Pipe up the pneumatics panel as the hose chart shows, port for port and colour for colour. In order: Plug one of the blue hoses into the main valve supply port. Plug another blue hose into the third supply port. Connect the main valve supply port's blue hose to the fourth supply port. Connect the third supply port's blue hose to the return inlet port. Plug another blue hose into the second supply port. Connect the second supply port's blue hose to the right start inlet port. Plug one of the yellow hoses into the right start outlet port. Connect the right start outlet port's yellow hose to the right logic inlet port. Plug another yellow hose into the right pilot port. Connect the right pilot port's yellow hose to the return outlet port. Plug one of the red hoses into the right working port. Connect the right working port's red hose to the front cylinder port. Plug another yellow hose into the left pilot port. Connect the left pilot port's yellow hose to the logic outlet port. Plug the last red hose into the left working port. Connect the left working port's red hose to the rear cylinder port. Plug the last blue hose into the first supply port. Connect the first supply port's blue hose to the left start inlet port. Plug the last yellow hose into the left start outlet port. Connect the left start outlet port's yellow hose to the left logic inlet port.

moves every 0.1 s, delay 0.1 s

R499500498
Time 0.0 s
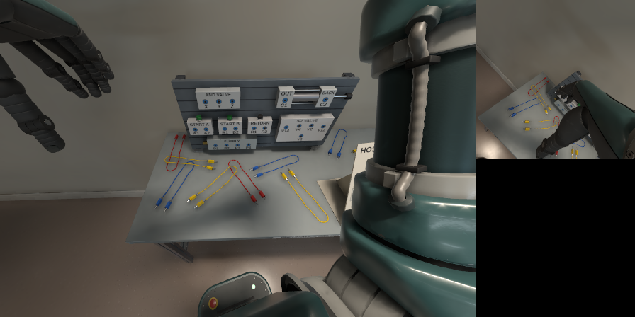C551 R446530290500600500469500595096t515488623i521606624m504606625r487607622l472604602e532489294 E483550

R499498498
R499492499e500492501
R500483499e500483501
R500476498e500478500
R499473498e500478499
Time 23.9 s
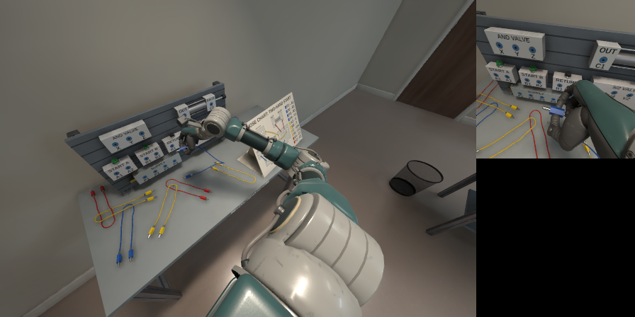C549 R445611355456585472445500584000t518537605i518560607m506545562r490543555l478542550e554600324 E450548

R492437494498512503500
R492437494498512503500
R496436492499512503500
R502437488499512503500
R513445481499510503500
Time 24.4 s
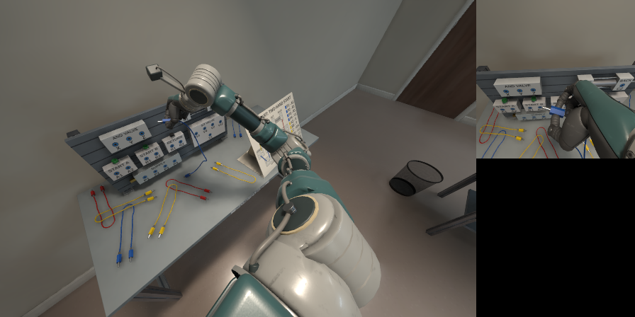C549 R441577352446582480466500594000t518537606i518560607m506545562r490543555l478542550e540591334 E450548

R527458472499506502500
R537475468500503501500e530480502
R540489468500500500500e552476496
R537498472500498500500e558476489
R530500476
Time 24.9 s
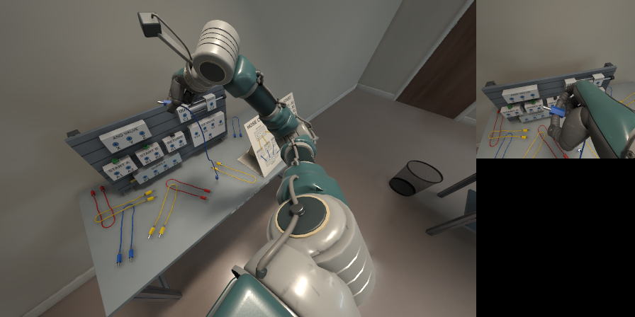C549 R457558339441579486477500597000t518537605i518560607m506545562r490543555l478542550e552577336 E450548

R519501482
R508500491
R501500497t501508496i501492496
R499499499500499499500t501504498i501495498
R500499498t501503499i501496498
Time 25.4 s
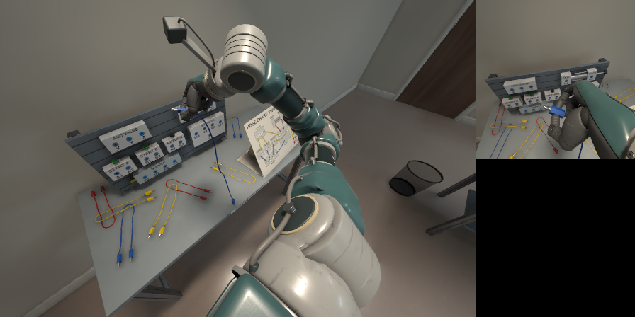C549 R464559334441579485475500597000t517537606i518560607m506545562r490543555l478542550e558576334 E450548

hold
hold
R499510498t500505498
R501521500500501500500
R507530505500503499500
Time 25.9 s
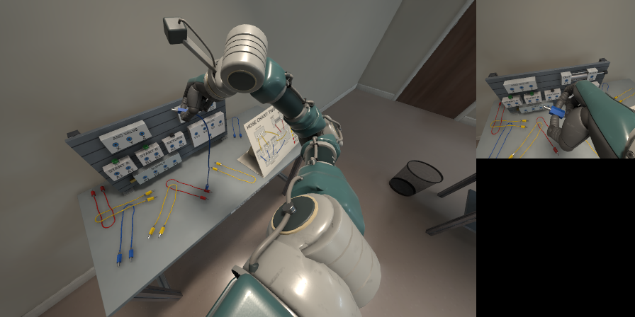C549 R464562334441580485475500597002t518536606i518560607m506545562r490543555l478542550e560579332 E450548

R515534511501506498500
R524537518501509497500
R530538524501512497500t501506497i501495498
R533539527501514496500t501508496i501494497
R534540527501514495500i501493496
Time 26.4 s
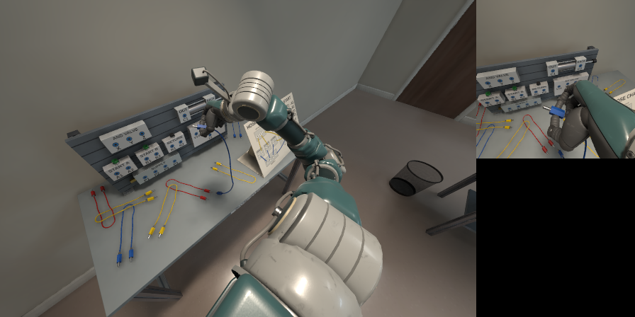C549 R473578342442581492487500599001t517536606i519560607m506545562r490543555l478542550e565597321 E450548

R535540527500514495500t501509495i501492495
R534540528500514496500t502510495i502491495
R533540528500514496500i502491496
R530541528500515496500
R519543529499519496500t501510495e501511484
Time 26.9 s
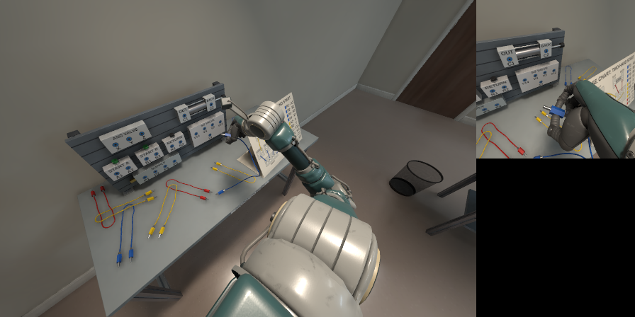C549 R492600358448585506511501599000t518537606i519560607m506545562r490543555l478542550e571612301 E450548

R505547531497522497500e492509498
R492548531496524499500
R484548530496526500500
R480546530497526500500
R477542532497523500500
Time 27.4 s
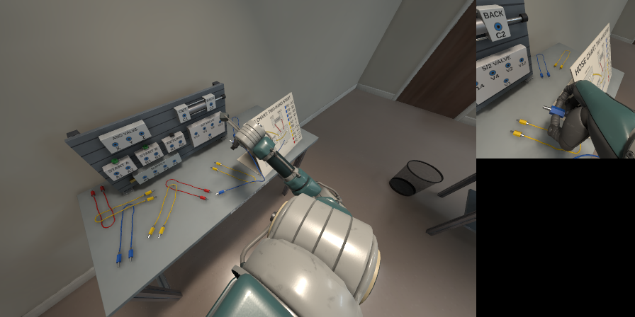C549 R494627376458588521553506585000t517537606i519560607m506545562r490543555l478542550e560620301 E450548

R471534535498518500500
R466525538499512500500
R465517538500507501500e455496524
R466511535500504501500e460492523
R470507530e464490519
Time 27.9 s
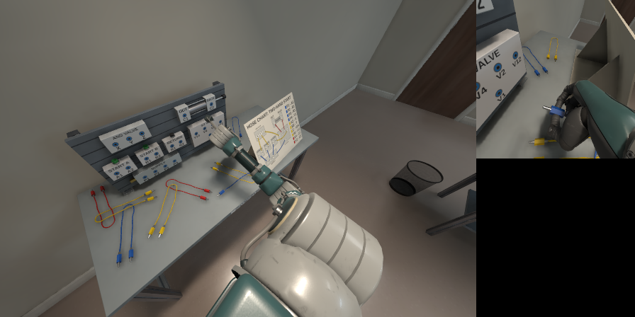C549 R481642393463589527571508569000t517537606i519560607m506545562r490543555l478542550e540622309 E450548

R474504525501501500500
R479503520501501500500
R484502515501501500500
R491500508
Rt502508496i501492496
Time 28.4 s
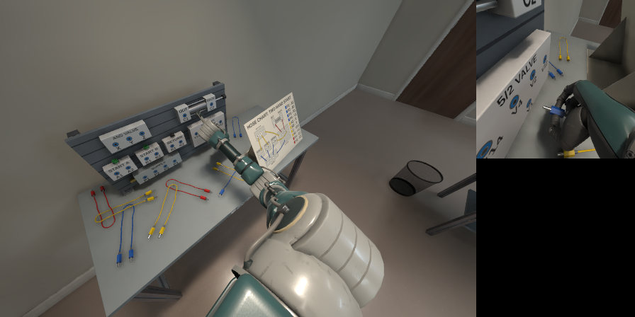C549 R469646406465589528573508567000t517537605i519560607m506545562r490543555l478542550e524618316 E450548

Rt502504498i500495498
R500498499t501503499i500496498
hold
hold
hold
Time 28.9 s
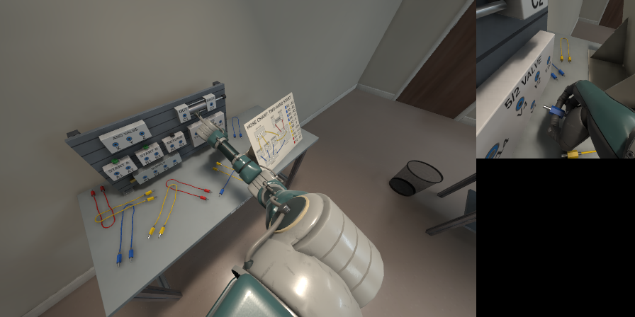C549 R468646407464589529573508567001t518536606i518561607m506545562r490543555l478542550e524618316 E450548

hold
hold
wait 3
R496500501502500502500
R493502504503499503500
R493502504503499502500
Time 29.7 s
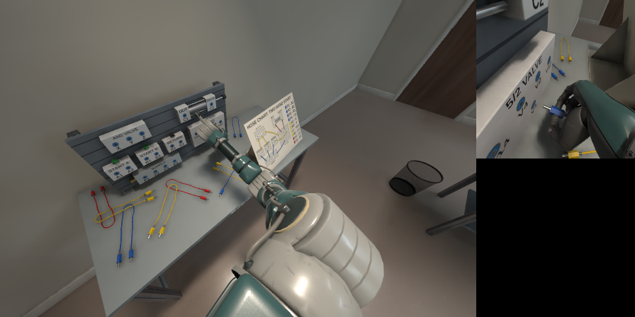C549 R467646408463588530573508568001t518536606i518560607m506545562r490543555l478542550e523618316 E450548

R495500503
R497499502
R498499501
R498499500
R498499500
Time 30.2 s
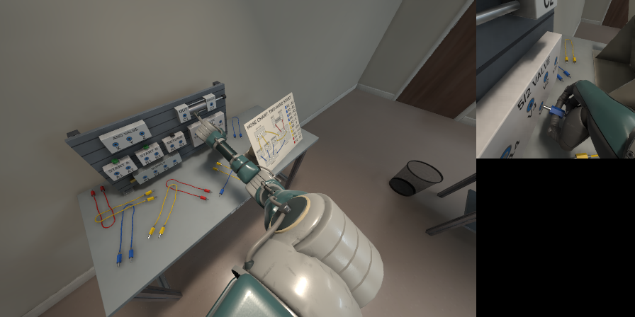C549 R465646410462587531573508568001t518536606i518560607m506545562r490543555l478542550e521617316 E450548

R498499500
R499499500
R499498501
R499498501
hold
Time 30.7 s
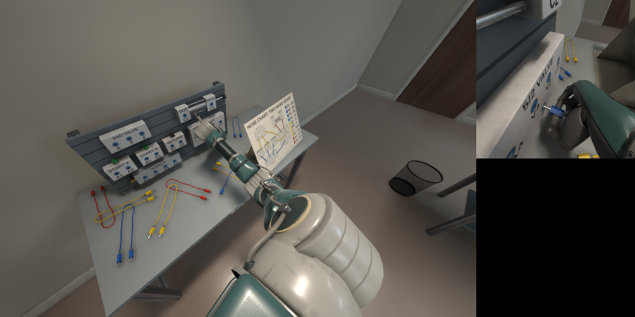C549 R464646411462587531573508568001t518536606i518561607m506545562r490543555l478542550e520617317 E450548

R499498499
hold
Rt501505498
Rt501506497i501494497
Rt501509495i501492496m500500501r500500501l500499501
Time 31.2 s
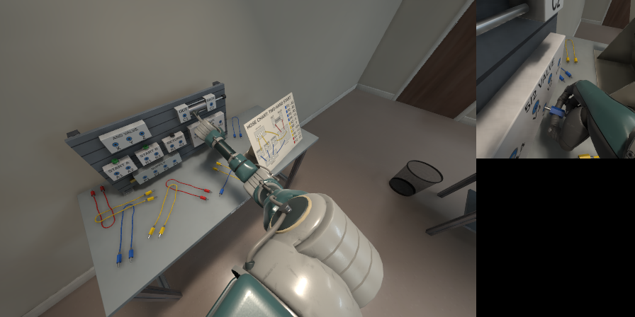C549 R464646411462587531573508568001t518536606i518561607m506545562r490543555l478542550e520617317 E450548

R499498499t502513492i503488493
R498497500t502516490i503485491
R497496501t502516491i503484491l501500500
R496496502t502516491
R495496502m500500499r500500499
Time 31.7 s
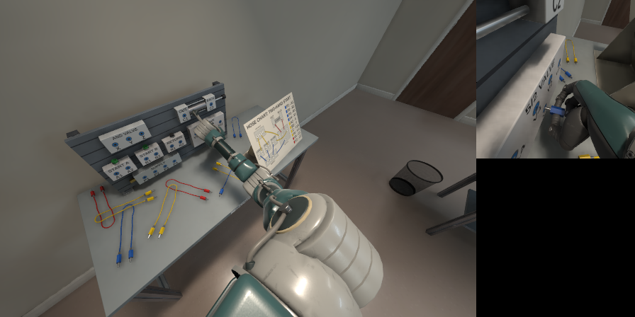C549 R463646411462587531573508568000t517538605i520560607m506545563r490543556l478541551e519616317 E450548

R496496502
R496496501
hold
hold
hold
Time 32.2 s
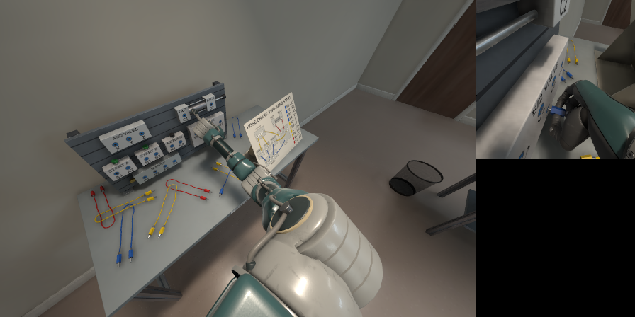C549 R463646412462587531573508568000t516538605i518561607m506545562r490543556l478541551e518616318 E450548

hold
R499497499t503515491m500500501
R499497498t503508495i502489495m500499504r500498502l500499501
R500497497t501498500i500498499m500500507r500499504l501498506
R502497495t501492502i500503501m500499510r500498509l500498505
R510498491500500500500t500492502m500498505r500498508
R517499487500501500500i500502500m500499505r500499505l500500502
R514500489500502500500t500498500m500501503
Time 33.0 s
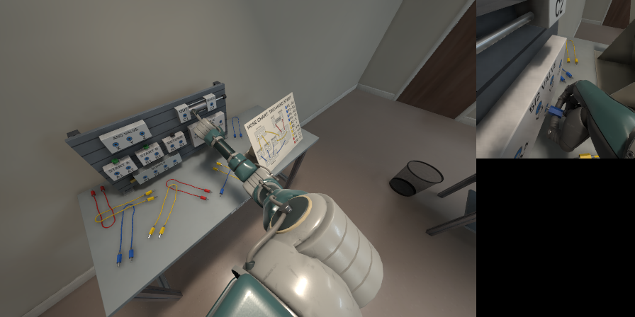C549 R464645410461587531573508568006t518532607i518563608m507543572r490541564l478539556e520617317 E450548

Rm500501502r500500501l501500502
hold
Rl500500502
Rt500503500i500497500
Rt500505500i500495500l500500501
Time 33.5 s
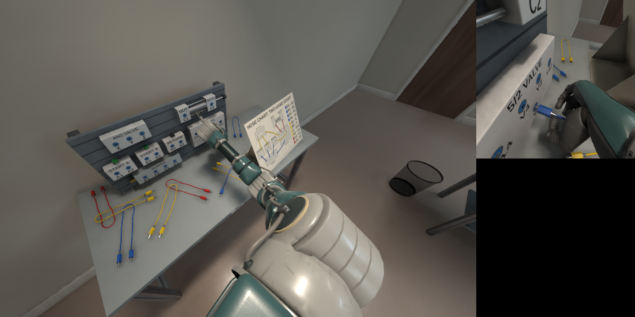C549 R468645408462587532574508567009t517530607i518564608m507543574r490540566l479539559e523618315 E450548

Ri500495500
Ri501495500
Ri501495500
Rt500501500i501495500
Rt500502500i500495500
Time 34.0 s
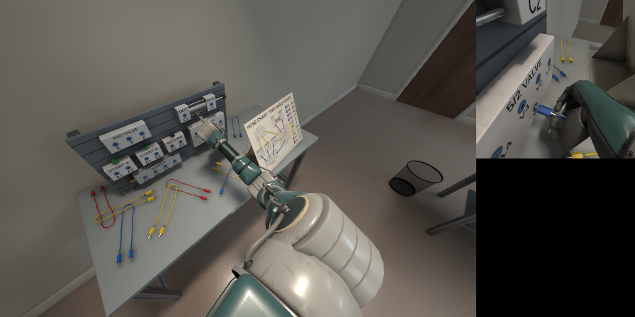C549 R468645408462587532574508567000t517535607i519557608m507543574r490540566l479539559e523618315 E450548

Rt500503500i500495500
Rt500504500
Rt501503498i501496498
Rt502511493i503489492m500500497r500500497l500500498
Rt502513492i503487491
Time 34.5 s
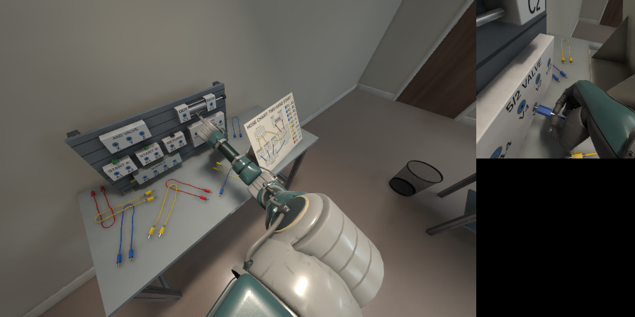C549 R468645408462587532574508567000t517537607i519553609m507543574r490540566l479539559e523618315 E450548

Rt501512493i502488492m500500497r500500497l501500497
Ri503488492m500500497r500500497
Ri502489493m500500497r500500497l501501498
Rt502510494m500500497r500500497l500501498
Rt501509495i502490494m500500497r500500497l500500498
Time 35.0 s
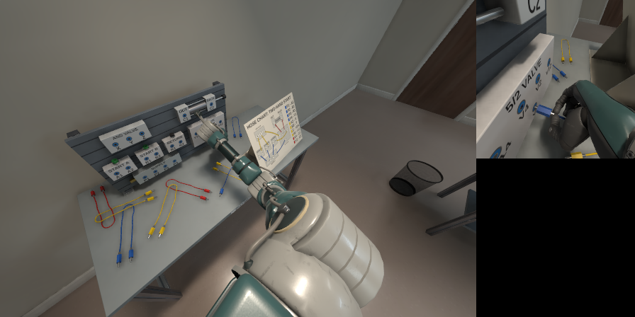C549 R468645408462587532574508567000t517537607i519552608m507543569r490540562l479539556e523618315 E450548

R499498499t501510494m500500497l500500498
R499497500t501509495m500500497r500501497l500501498
R497497501t501510494i502489493m500500497l500501498
R495497503t502512493i503488492m500501498
R492497504t502514491i503486490m500501498r499501499l500501499
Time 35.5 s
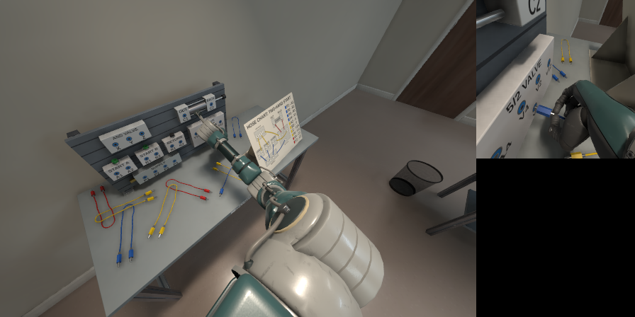C549 R467645408462587532574508567000t517537607i519552608m507544565r490541557l479541552e523618316 E450548

R491497505t503516490i504484489m500501499l500501499
R490497506t504518489i504483487r499501499
R489497506i504482487r500502499
R491497504t504519488i504481486
Rt505519488
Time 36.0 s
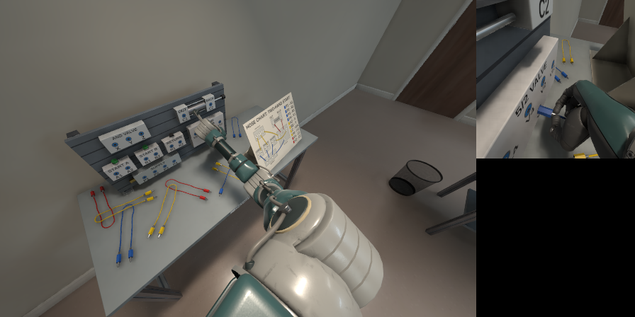C549 R465645410463587532574508567000t515537606i519553609m507545563r490542556l478542551e519617317 E450548

hold
hold
R496498500e504498503
R501500498
R502500497
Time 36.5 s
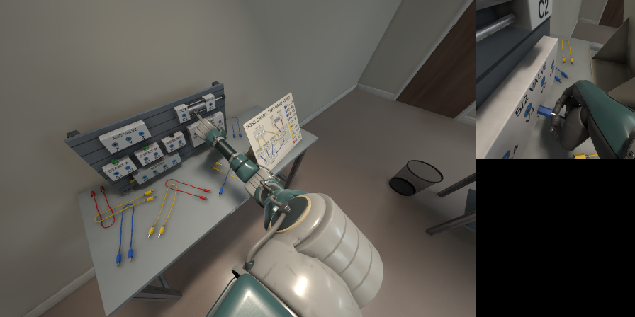C549 R466644410462587532574508567000t516538606i519553609m507545563r490543556l478542551e520617317 E450548

R502500496
hold
R500499496
hold
hold
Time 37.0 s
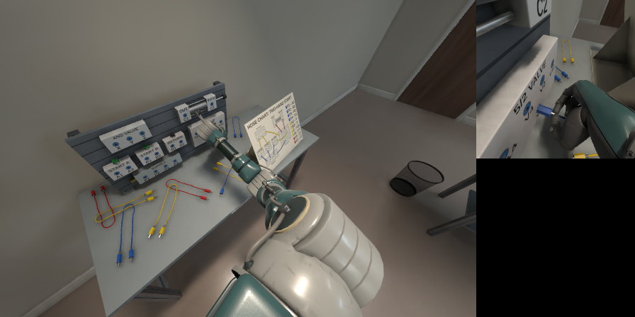C549 R467645409462587532574508567000t517538607i519553609m507545563r490543556l478542551e523617316 E450548

Ri504481485
Rt503513492i503488490m500500502r500499502l500499501
Rt501500498i500503496m500499507r500499504l501498505
Rt501491501i499513499r500496507
Rt500488502i498515500r500498507l501498506
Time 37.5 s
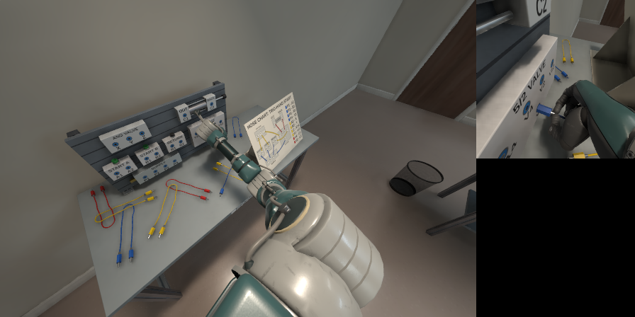C549 R467645409462587532574508567000t518537606i519556606m507544569r490541560l479540555e523617316 E450548

Rt500488502i498512501m499500502r500499505l500499504
Rt500495499i499504500m499500505r500501503l500500503
Rt500500499r500500502
Rm500500503
hold
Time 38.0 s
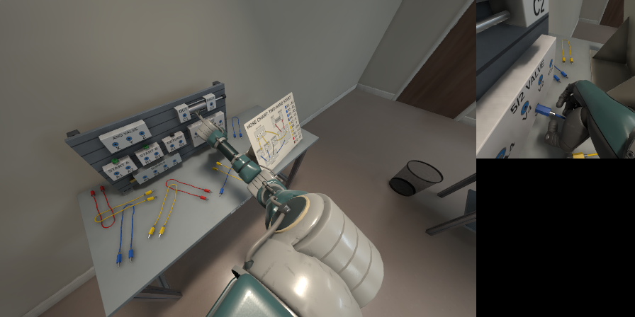C549 R467645409462587532574508567013t517527607i517567608m506543574r490540566l479539559e523617316 E450548

R501498498
R503493496
R506486493
R508479490
R509478489
R505485492
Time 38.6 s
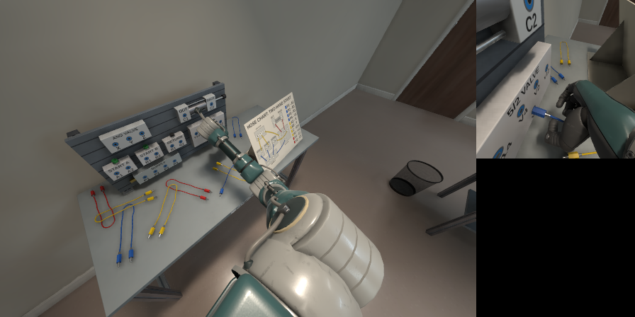C549 R470638406462587532574508567013t517527607i517567608m506543574r490540566l479539559e527618316 E450548

hold
hold
R500499499
hold
hold
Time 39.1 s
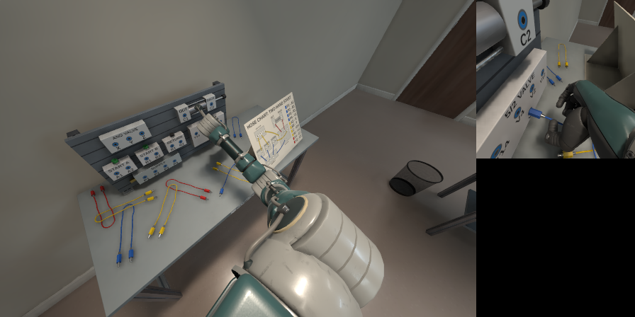C549 R470636405462587532574508567013t517527607i517567608m506543574r490540566l479539559e527618316 E450548

hold
R501498499
hold
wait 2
Rt504502501i500503502m500500501
Rt525514502i498515509m499502517r500499505l500500501
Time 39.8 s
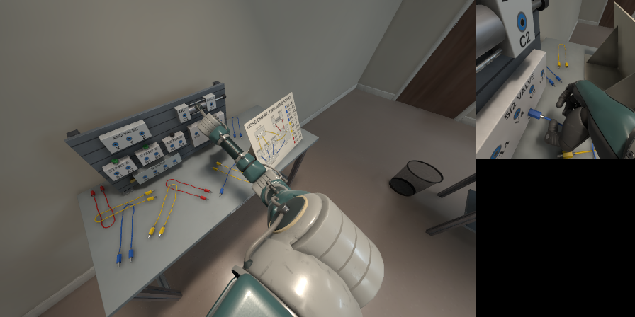C549 R471636405462587532574508567013t517527607i517567608m506543574r490540566l479539559e527617316 E450548

Rt543532495i499545507m498527544r498509535l499500516
Rt543549482i504562495m498578545r494552553l492521540
Rt522556470i510553484m499606508r492596530l482564536
Rt496549468i509531482m500581483r495589501l481579510
Rt488529480i507513489r499551482l487561486
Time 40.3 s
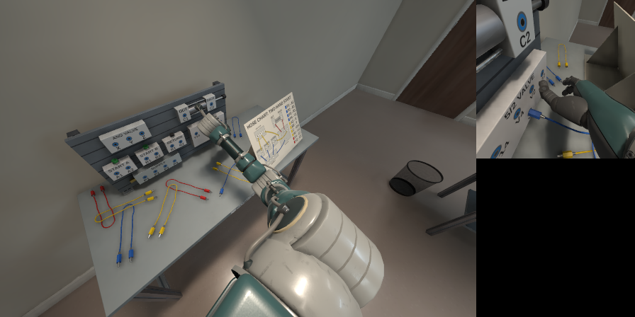C549 R471636405462587532574508567035t568591582i524638603m504644611r483625614l462596603e527617316 E450548

Rt490512492i503506494m500509491l497526484
Rt494503500m500503497r499509491l501508492
R499500494500496499500t497501501
R497503485500490496500
R495506477500484493500
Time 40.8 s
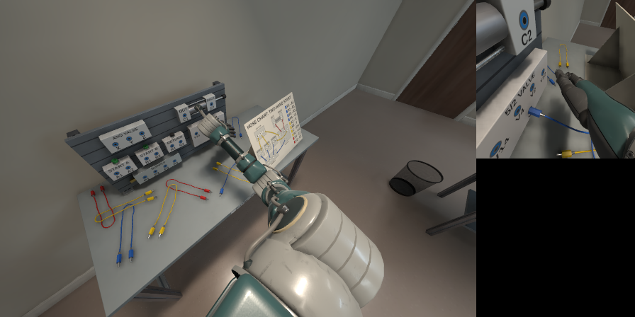C549 R470636403462588529570506572030t556604575i527644597m504653602r482645598l460623585e529618315 E450548

R493507471500479491500
R492509466501475489500e528500494
R492511461502472487500e531498494
R491512457503470487500e532497494
R489513454505469487500e532496494
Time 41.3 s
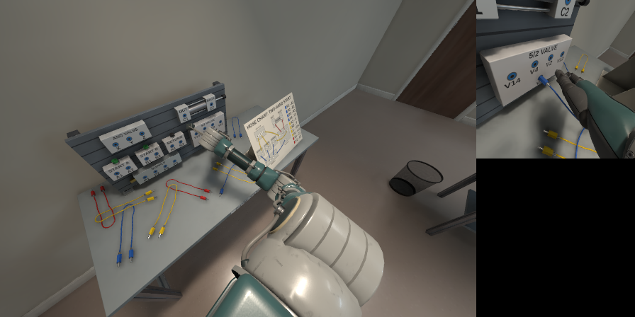C549 R467642387470594517536494593030t555604575i527644597m504653602r482645597l460623585e540619313 E450548

R489514453507468487500e532493494
R489514452509468488500e531491495
R489514452510468489500
R489514453511469491500
R489514456511471493500
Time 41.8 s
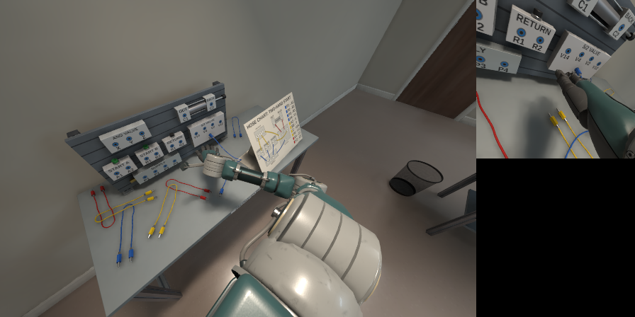C549 R461650360483597520470476592030t555604575i527644597m504653602r482645597l460623585e558615309 E450548

R489516461511474495500
R487521470510478497500
R485527480508482498500
R484533492505488499500e493508495
R484535504503494500500e486511496
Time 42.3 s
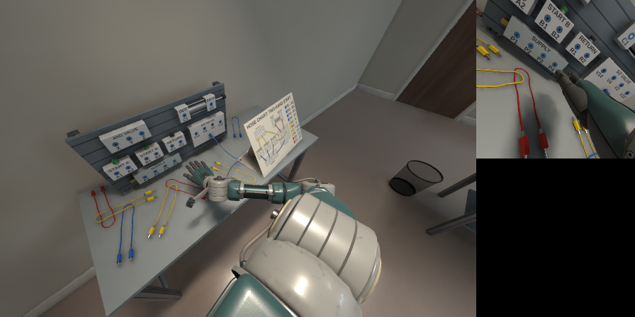C549 R454663347480594528437466570030t555604575i527644597m504653602r482645597l460623585e561616306 E450548

R485533511
R488528512
R492519509
hold
hold
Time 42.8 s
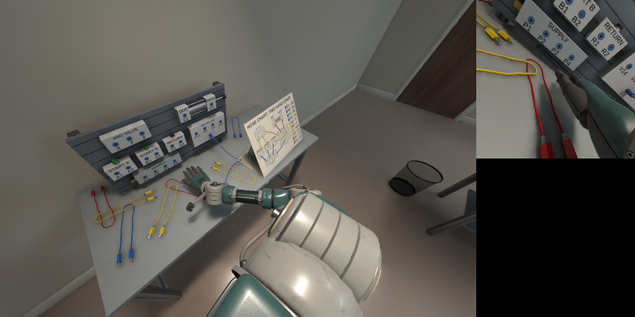C549 R448675352479594529436465569030t555604575i527644597m504653602r482645597l460623585e554621304 E450548

hold
R494503507
R487507515501500501500
R483508519
R484508519
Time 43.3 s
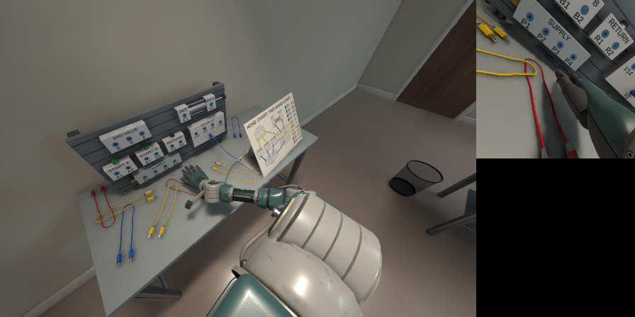C549 R444678357479593529436464568030t555604575i527644597m504653602r482645597l460623585e548623305 E450548

R484507520501501501500
R483507519
R483507519502500502500
R483506519503500502500
R483506519503500503500
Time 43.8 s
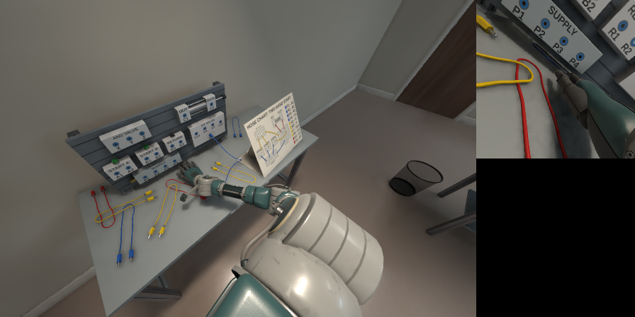C549 R435682368477592531438461568030t555604575i527644597m504653602r482645597l460623585e536625306 E450548

R483506519503500503500e474502501
R483506519503500503500e472502501
R483505518503501503500e471502499
R485504516503501502500
R488502512m500502498
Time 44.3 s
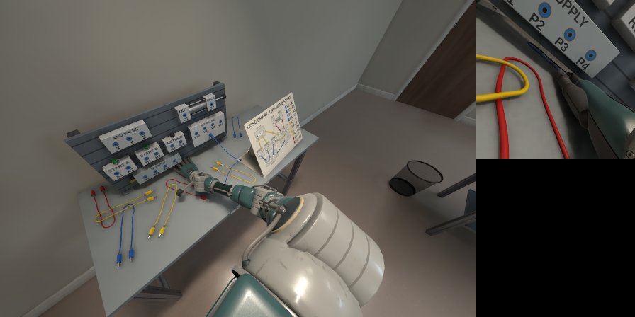C549 R427686377473590535440456566029t555604575i527644597m504652604r482645597l460623585e525626306 E450548

R491498509m500503497
R494496506500500500500m501502497
R497496503499500499500m501502497
R499497501499500498500m501501498
R499496501499500499500m500501498
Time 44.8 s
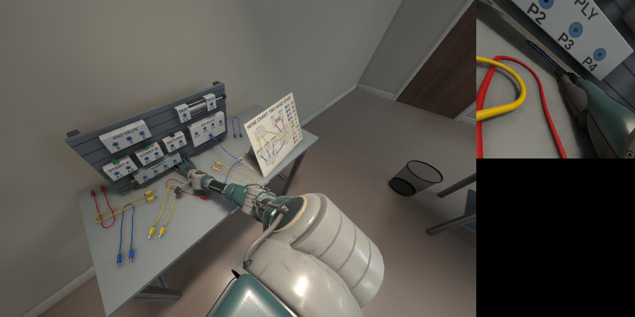C549 R424687381473590535440456567030t555604574i527644596m504654602r482645597l460623585e517625306 E450548

Rm500501498
Ri500499501
Rm500501499
R499496500
R502496496
R507496491499499498500i500499501
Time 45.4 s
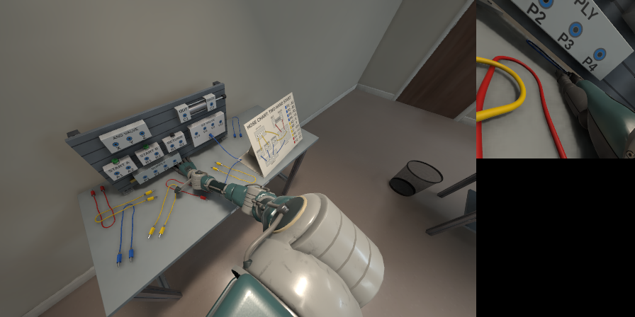C549 R424687381473590535440456567030t555604574i527644596m504654602r482645597l460623585e517625307 E450548

R511495486499499498500
R514495483499500498500i500499501
R514495483498500498500m500501499
R513497484497500497500m500500499
R512497485496500497500i500501500m500499501
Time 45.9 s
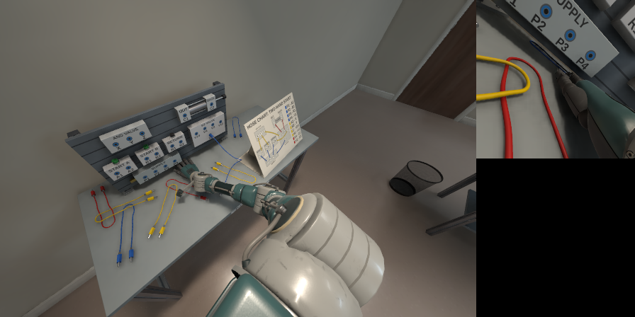C549 R430685373477592532438461568030t555604575i527643597m504654601r482645597l460623585e528625308 E450548

R513497485497500496500
R512496485497499497500
R510497487497499498500
R506497493498500498500
hold
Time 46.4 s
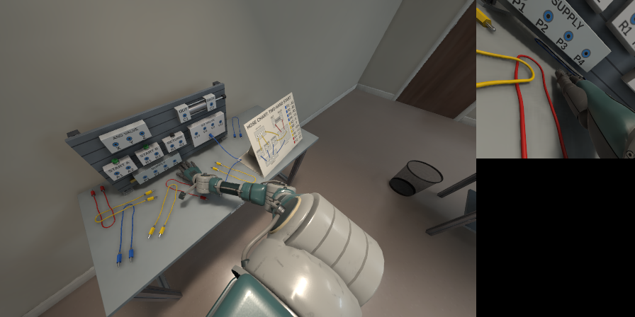C549 R435684367481594527436467569030t555604575i527644597m504654602r482645597l460623585e535623309 E450548

hold
hold
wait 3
R500500499
hold
hold
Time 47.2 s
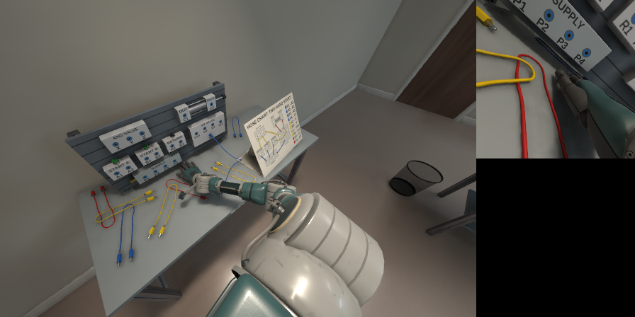C549 R436684367482595527436468570030t555604575i527644597m504654602r482645597l460623585e536623310 E450548

hold
R507496490
R516492481499500499500e522496500
R525486473498501498500e532492500
R529479470497503498500e535489501
R527465474494507496500e529485505
